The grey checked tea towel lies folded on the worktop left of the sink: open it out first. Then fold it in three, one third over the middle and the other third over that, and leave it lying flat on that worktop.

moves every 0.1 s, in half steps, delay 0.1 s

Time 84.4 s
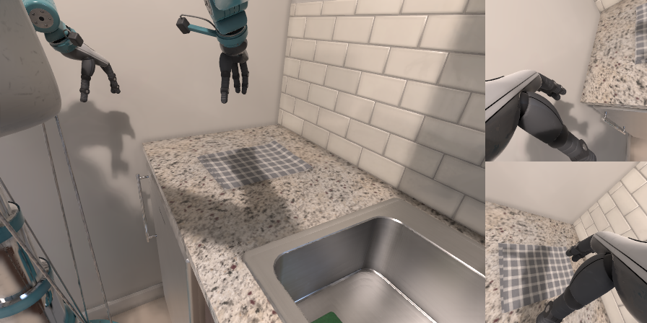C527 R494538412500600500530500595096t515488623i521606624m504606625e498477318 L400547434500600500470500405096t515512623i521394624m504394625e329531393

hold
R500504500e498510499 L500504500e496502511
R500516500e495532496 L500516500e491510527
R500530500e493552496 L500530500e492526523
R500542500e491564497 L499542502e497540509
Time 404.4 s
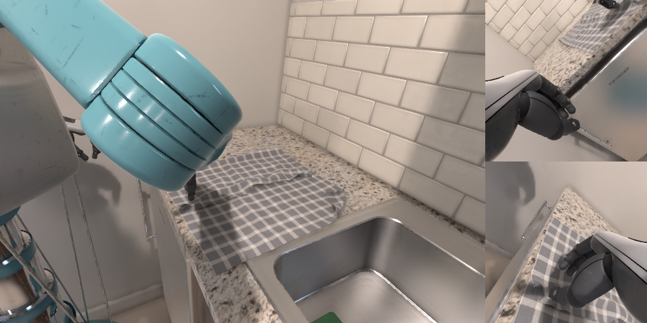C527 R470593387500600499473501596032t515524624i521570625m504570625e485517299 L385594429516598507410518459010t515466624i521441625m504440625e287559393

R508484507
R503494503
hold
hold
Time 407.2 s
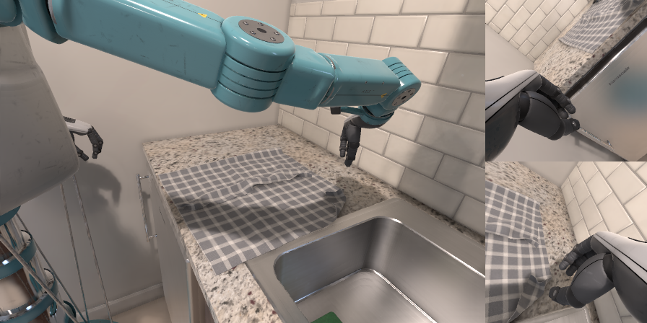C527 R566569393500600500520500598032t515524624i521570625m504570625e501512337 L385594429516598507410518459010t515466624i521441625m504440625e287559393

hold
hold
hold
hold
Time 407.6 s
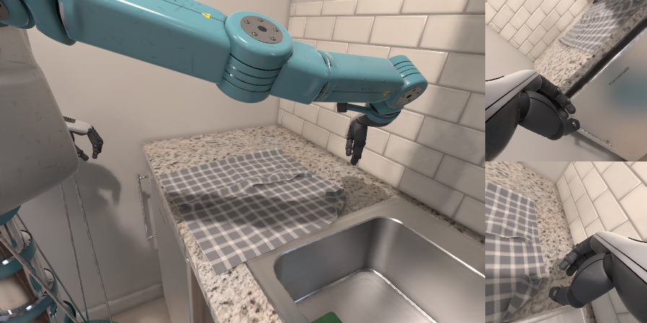C527 R569568393499600500522500598032t515524624i521570625m504570625e501511345 L385594429516598507410518459010t515466624i521441625m504440625e287559393

R502506501e499510504 L500506500e501506503
R502518501e499528504 L500518500e501520503
R499536502e499546504 L500534500e501536503
R500548500e499554504 L500548500e500544500
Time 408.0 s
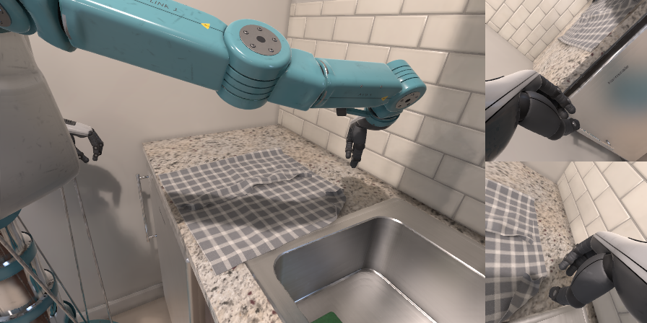C527 R569570393500600500522500598032t515524624i521570625m504570625e501513345 L385596429516598507410518459010t515466624i521441625m504440625e287561393

R500556500e497556508 L500558500e501544498
R500550500e498552506 L500550500e500542500
R500544500e499548502 L500544500e501542503
R500538500e501548498 L500538500e501542503
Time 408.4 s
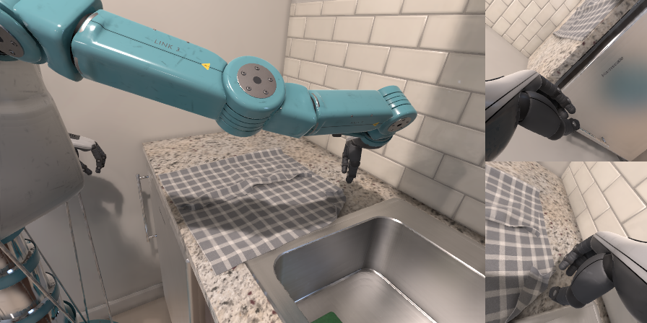C527 R569582393500600500522500598032t515524624i521570625m504570625e501525347 L385607429516598507410518459010t515466624i521441625m504440625e287570393

R500542500e501548498 L500540500e502542501
R500540500e500548500 L500540500e502542501
R500536500e501548498 L500538500e501542503
R500526500e500548494 L500526500e501542504
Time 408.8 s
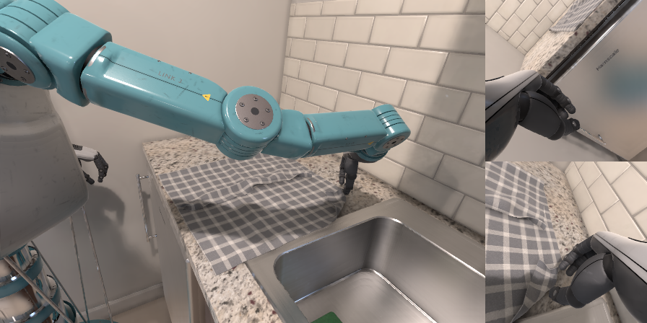C527 R569590393500600500522500598032t515524624i521570625m504570625e501535346 L385616429516598507410518459010t515466624i521441625m504440625e287579393

Re499532496 L500512500e501528503
R500502500
hold
hold
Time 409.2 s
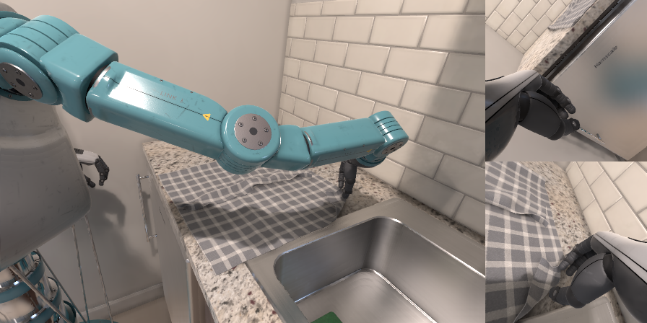C527 R569592393500600500522500598032t515524624i521570625m504570625e501542345 L385618429516598507410518459010t515466624i521441625m504440625e287585393

L500502500
R500504500
R496514499
R492526499498500499500
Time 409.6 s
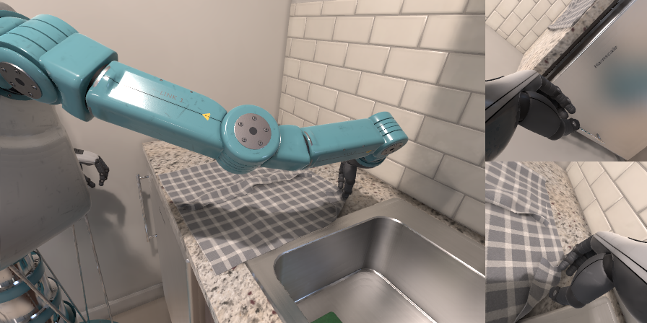C527 R569593393500600500522500598032t515524624i521570625m504570625e501542346 L385619429516598507410518459010t515466624i521441625m504440625e287585393

R491536501
R494536500
R496520499
R498500499
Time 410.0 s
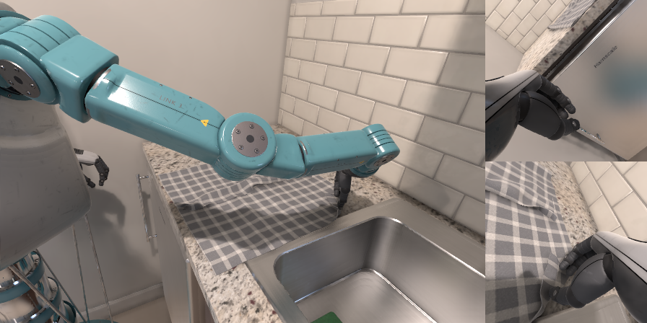C527 R568600393500600499522501598032t515524624i521570625m504570625e499545345 L385619429516598507410518459010t515466624i521441625m504440625e287585393

R500496500
R500502500
R500506500
R500504500
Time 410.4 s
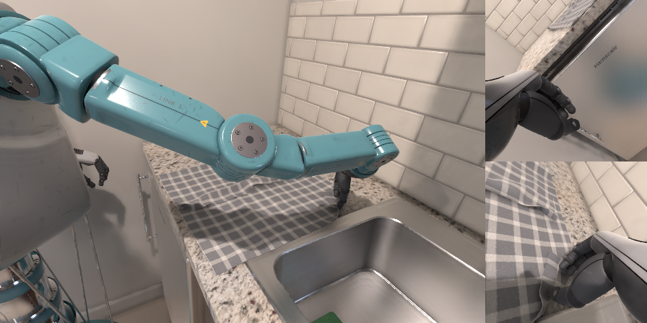C527 R568600393500600500522500598032t515524624i521570625m504570625e499545345 L385619429516598507410518459010t515466624i521441625m504440625e287585393

R500502500
R500502500
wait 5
R500502500
R500504500
hold
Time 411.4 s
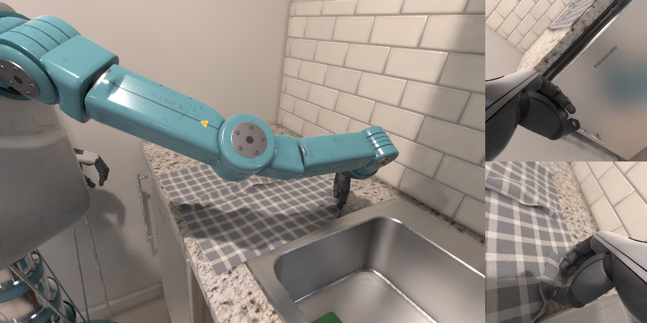C527 R568600393500600499522501598032t515524624i521570625m504570625e499545345 L385619429516598507410518459010t515466624i521441625m504440625e287585393

R500504500
hold
R500504500
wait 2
Rt500505500i500495500m500495500
hold
R500506500i500495500m500495500
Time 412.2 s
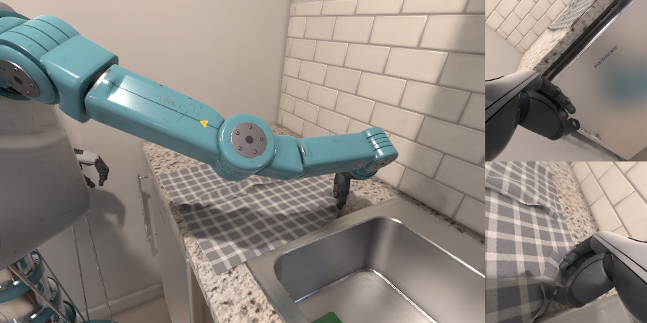C527 R568601393500600500522500598028t515525624i521568625m504568625e499546346 L385619429516598507410518459010t515466624i521441625m504440625e287585393

Rt500504500i500495500m500495500
Rt500504500i500495500m500495500
Rt500504500i500495500m500495500
Rt500505500i500494500m500495500
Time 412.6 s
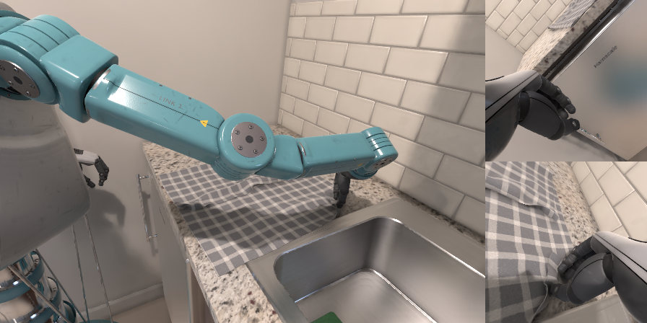C527 R568601393500600500522500598019t515529625i521563626m504562625e499545346 L384619429516598507410518459010t515466624i521441625m504440625e287585393

Rt500505500i500494500m500495500
Rt500506500i500494500m500495500
R501506498t500506500i500493500m500494500
Rt500507500i500493500m500494500
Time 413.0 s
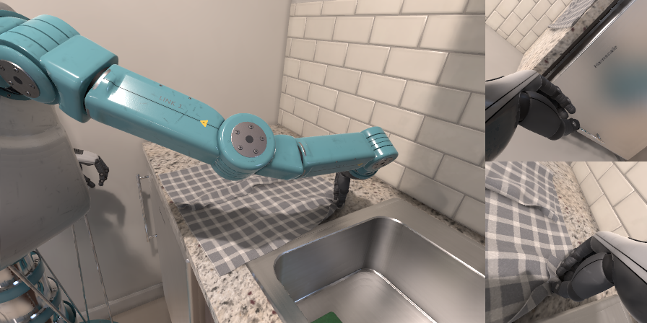C527 R568601393500600500522500598009t515533625i521557626m504557626e499545346 L384619429516598507410518459010t515466624i521441625m504440625e287585393

Rt500507500i500492499m500494500
Rt500508499i500493498m500494499
Ri500496499
R500506500t501517495i499490497m501494497
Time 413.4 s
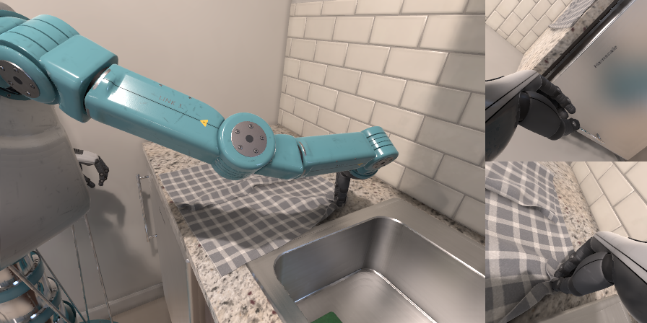C527 R568600393500600500522500598001t515536626i521551626m504552627e499545346 L384619429516598507410518459010t515466624i521441625m504440625e287585393

Rt503528489i498483493m501491495
R499504497t504535483i497477489m501488493
Rt504534484
hold
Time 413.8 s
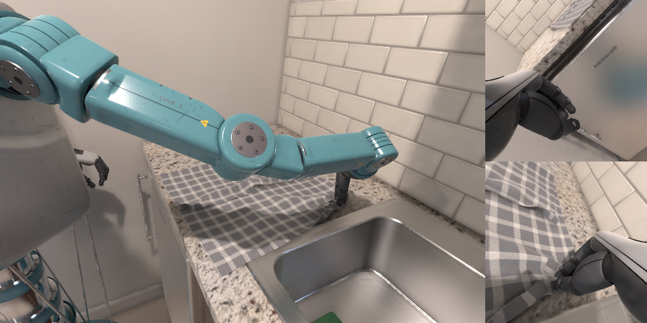C527 R568600393500600499522501598000t515537625i520550625m502550625e499545346 L385619429516598507410518459010t515466624i521441625m504440625e287585393

hold
Rm501496498
Rm501497499
R500500500
R499494502t505533484
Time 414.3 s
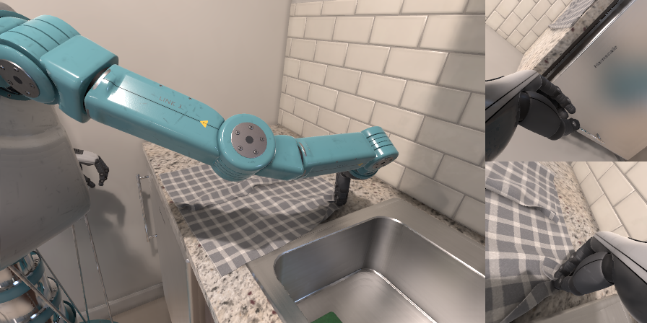C527 R568601393500600500522500598000t514539625i521550625m504543622e499545345 L385619429516598507410518459010t515466624i521441625m504440625e287585393

R498484506i497478489
R494474511
R489466513500502500500
R488466517500504500500m501496498
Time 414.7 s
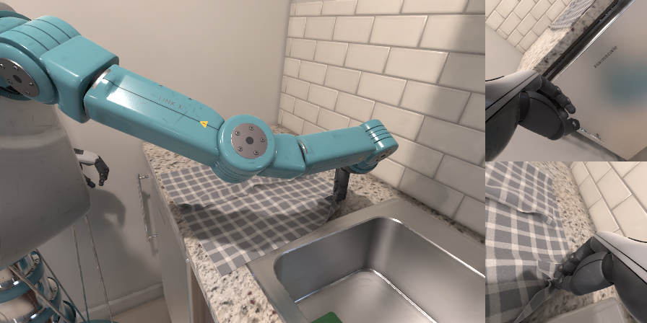C527 R567597394500600499522501598000t513540625i522550625m504544622e499545344 L385619429516598507410518459010t515466624i521441625m504440625e287585393

R489470515500504500500
R492480512
R496492505502502501500m501495497
hold
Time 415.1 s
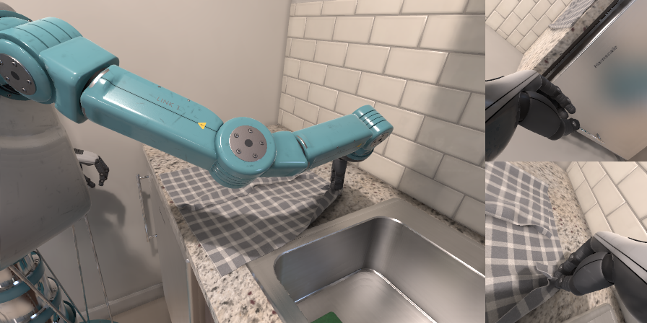C527 R565591397500600499524501597000t513541625i522549625m504544623e499546341 L385619429516598507410518459010t515466624i521441625m504440625e287585393

hold
hold
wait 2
R494488506500504500500
R487476513502510501500
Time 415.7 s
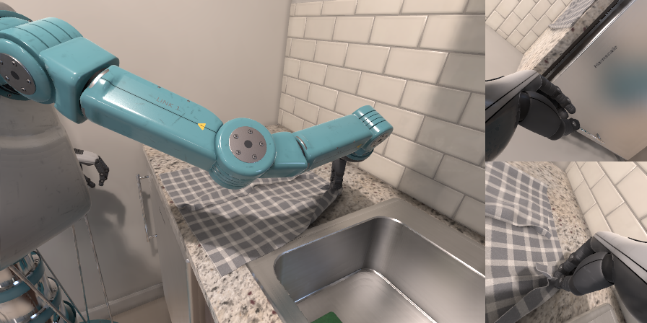C527 R565591397500600500525500597000t514540625i522549625m505544623e499546341 L385619429516598507410518459010t515466624i521441625m504440625e287585393

R478460522503518499500
R470450532503524499500
R464448545504528499500
R461452554504528499500
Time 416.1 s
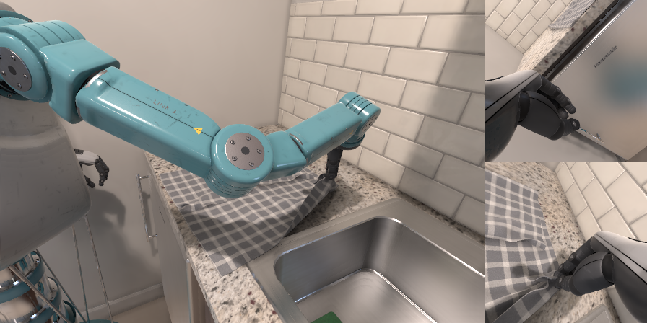C527 R560584402501600501536499593000t514540625i522549625m505544623e498547336 L385619429516598507410518459010t515466624i521441625m504440625e287585393

R461462561504526499500
R465470560504524499500
R473480548504518499500
R481486532503512499500
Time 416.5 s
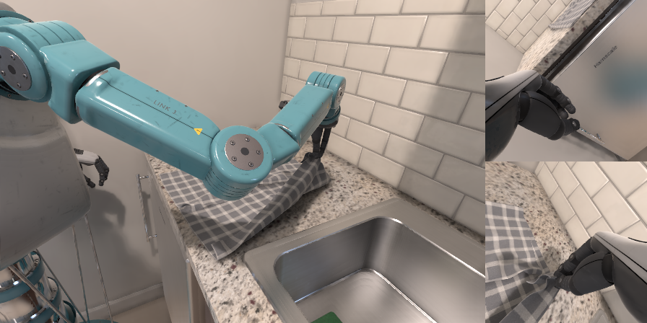C527 R552575414502600503553496584000t514540625i522549625m505544623e498548337 L385619429516598507410518459010t515466624i521441625m504440625e287585393

R490494516
hold
hold
R500500500
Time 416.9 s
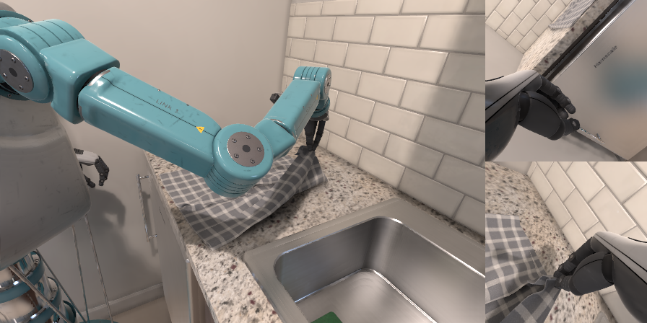C527 R550573418503600504558495581000t514540625i522549625m505544623e498548339 L385619429516598507410518459010t515466624i521441625m504440625e287585393

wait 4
R499502502500502500500
R495504515500506500500
R490508530500510500500
R486514548500514500500
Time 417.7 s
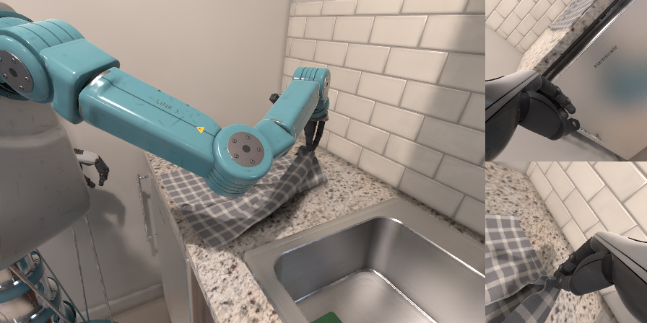C527 R550574419503600504559495581000t514540625i522549625m505544623e498548340 L385619429516598507410518459010t515466624i521441625m504440625e287585393

R483520562500520500500
R481526568501522498500
R482530566501524496500
R483534564503524497500
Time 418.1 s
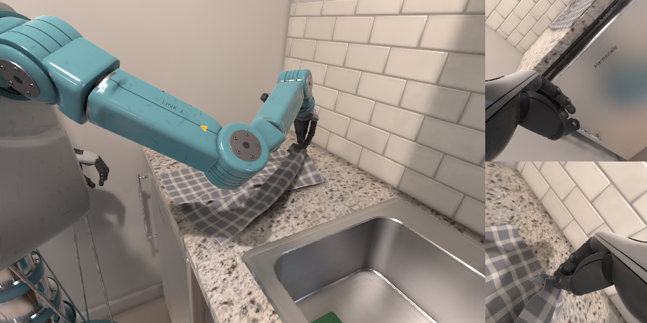C527 R546578431503600504569495572000t514540625i522549625m505544623e496551350 L385619429516598507410518459010t515466624i521441625m504440625e287585393

R484534560503522497500
R487530551503516497500
R490522537503512497500
R494512519
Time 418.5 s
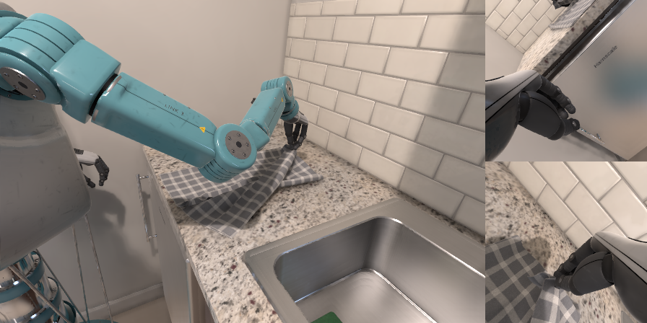C527 R543584443506600504579493561000t514540625i522549625m505544623e492556362 L385619429516598507410518459010t515466624i521441625m504440625e287585393

R498504506501502498500
hold
hold
hold
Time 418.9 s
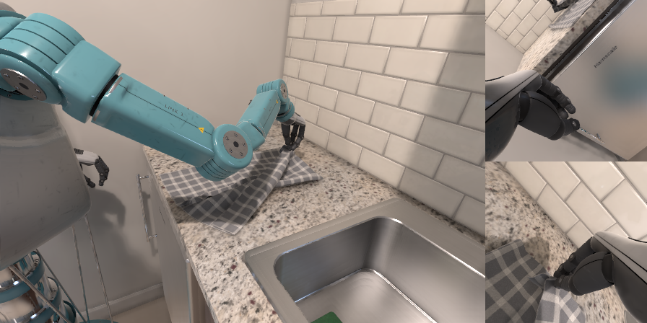C527 R542586446507600505581491558000t514540625i522549625m505544623e491557364 L385619429516598507410518459010t515466624i521441625m504440625e287585393

hold
R494502511500506500500
R485504525500510500500
R476508540501514498500
R471510547501516498500
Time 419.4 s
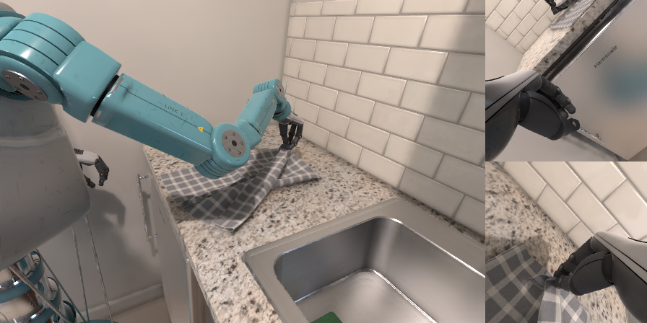C527 R540587450508600505584491554000t514540625i522549625m505544623e490557367 L385619429516598507410518459010t515466624i521441625m504440625e287585393

R470512551501518498500
R470516551501520498500
R473522550501518496500
R476526540501516496500
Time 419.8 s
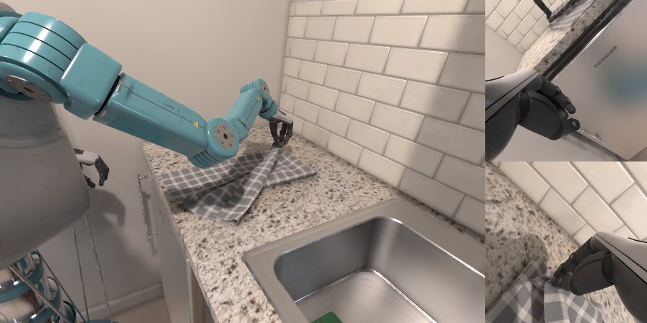C527 R534590460509599504590490542000t514540625i522549625m505544623e484558378 L385619429516598507410518459010t515466624i521441625m504440625e287585393

R482526521501514496500
R489526503503510499500
R492526491500506500500
R497522489500504500500
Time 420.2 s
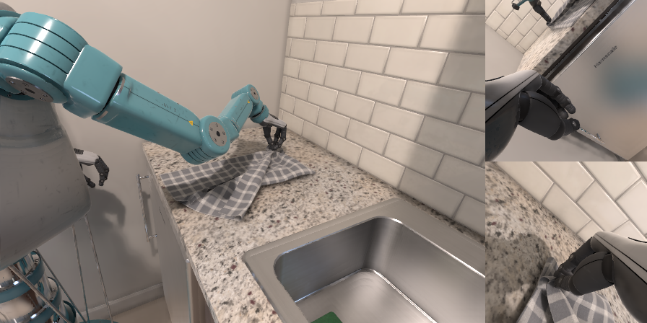C527 R531595464511599504593488534000t514540625i522549625m505544623e479559384 L385619429516598507410518459010t515466624i521441625m504440625e287585393

R499514491
hold
hold
hold
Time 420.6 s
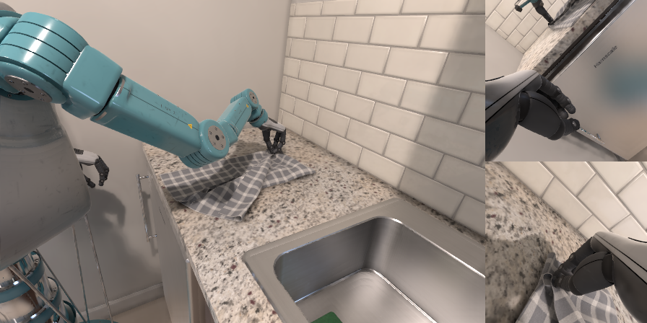C527 R531598463511599504594488533000t514540625i522549625m505544623e478561383 L385619429516598507410518459010t515466624i521441625m504440625e287585393

hold
Rt504528487i497482491m499497498
Rt502509495i499498498m499509501
Rt501489499i500516500m499525504
Rt501481500i500520500m499527504
Rt502477501i499519500m500521502
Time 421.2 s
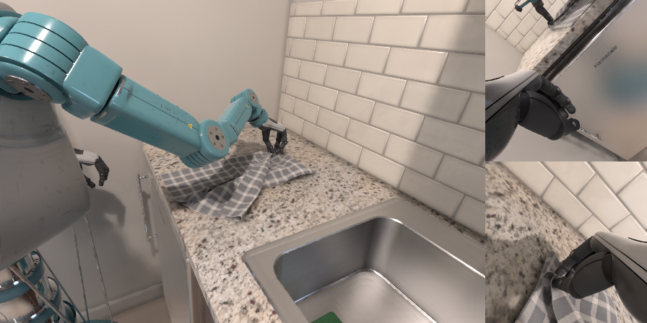C527 R531598463511599504594488533006t514538623i522557625m504559625e478561383 L385619429516598507410518459010t515466624i521441625m504440625e287585393

Rt500487501i499512500m500509499
Ri500504500m500502499
Rt500501500
Rt500501500
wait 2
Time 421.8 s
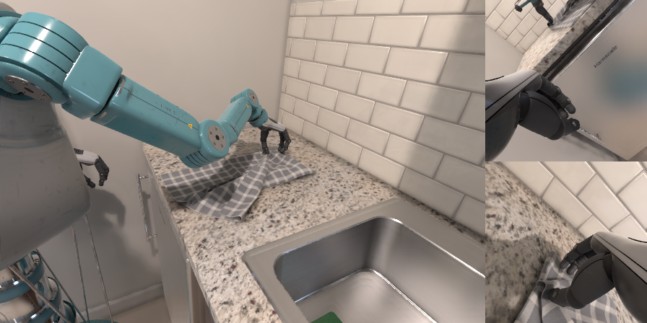C527 R531598463511599504594488533037t515521624i521572626m504573625e478561383 L385619429516598507410518459010t515466624i521441625m504440625e287585393

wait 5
R502498501
R507492504
R511486506
R511480506
R509476505
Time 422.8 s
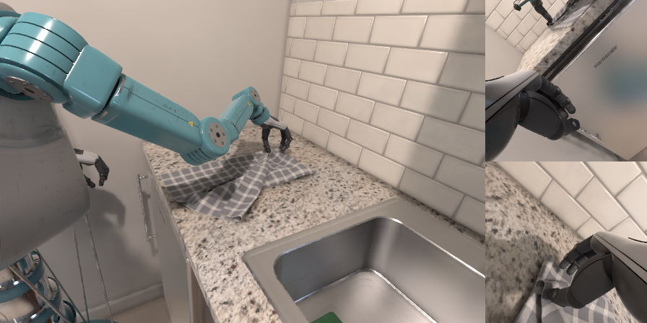C527 R532596463511599504594488533037t515521624i521572626m504573625e479559384 L385619429516598507410518459010t515466624i521441625m504440625e287585393

R507474504
R504482501
hold
hold
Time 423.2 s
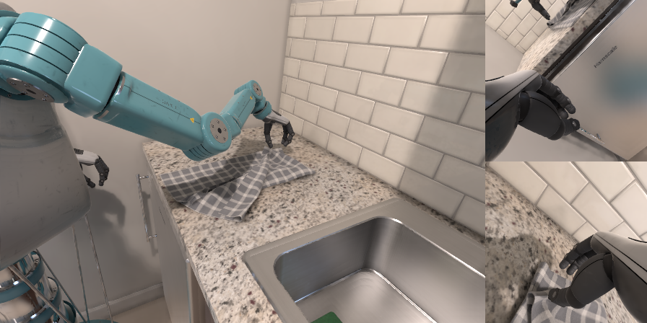C527 R533591464511599504594488533037t515521624i521572626m504573625e480557385 L385619429516598507410518459010t515466624i521441625m504440625e287585393

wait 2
R500496500 L500496500
R500482500e492486504 L500484500e500486500
R500466500e485470506 L500468500e500468500
R500452500e483458507 L500454500e500456500
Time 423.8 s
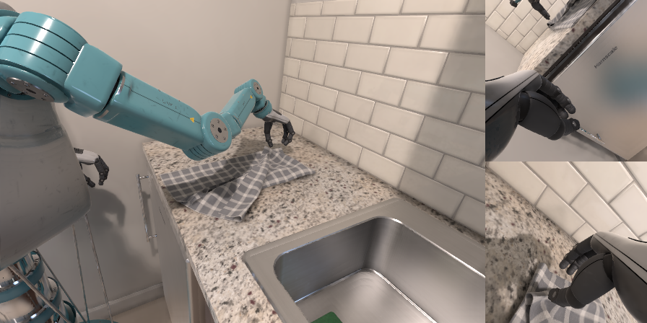C527 R533590464511599504594488533037t515521624i521572626m504573625e479556386 L385617429516598507410518459010t515466624i521441625m504440625e287584393

R500446500e482456509 L500446500e501456503
R500452500e485458506 L500452500e502458501
R499458502e488458504 L500456500e500458500
R500462500e489458503 L500460500e500458500
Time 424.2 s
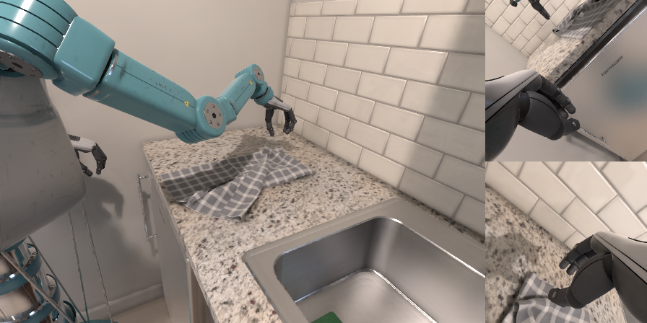C527 R533579464511599504594488533037t515521624i521572626m504573625e476547387 L385607429516598507410518459010t515466624i521441625m504440625e287575394

R500460500e489458503 L500460500e500458500
R500462500e489458503 L500462500e501458498
R500462500e488458504 L500462500e500458500
R500468500e488460504 L500468500e501458498
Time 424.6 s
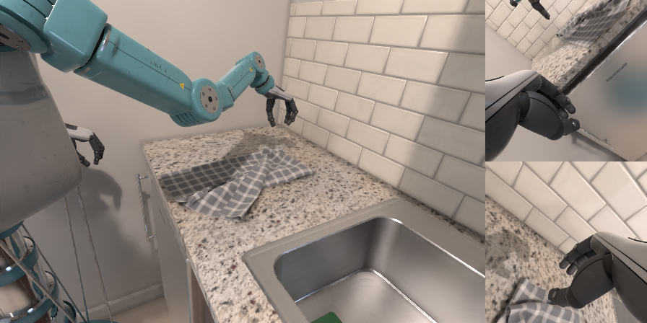C527 R533571464511599504594488533037t515521624i521572626m504573625e474538388 L385598429516598507410518459010t515466624i521441625m504440625e287566393

R500482500e488468504 L500480500e499466497
Re491486503
hold
hold
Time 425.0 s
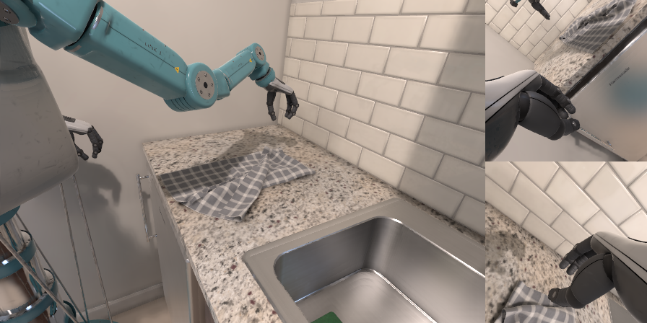C527 R533566464511599504594488533037t515521624i521572626m504573625e471531389 L385593429516598507410518459010t515466624i521441625m504440625e287559393

L500498500
hold
R498500493500498500500t500501500i500499500m500499500
R491504482500494500500
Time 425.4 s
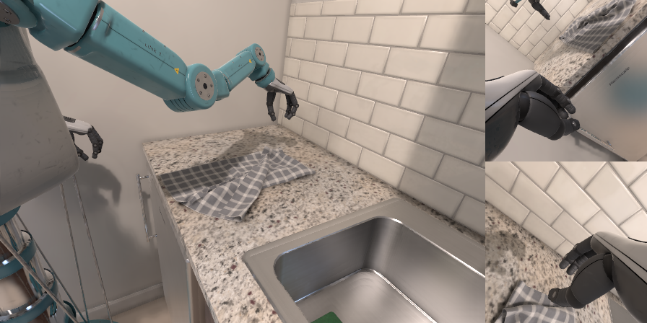C527 R533566464511599504594488533037t515521624i521572626m504573625e471532389 L385594429516598507410518459010t515466624i521441625m504440625e287559393

R483510463499490502500
R475516441499484504500
R469518424497478503500
R462522411497474503500
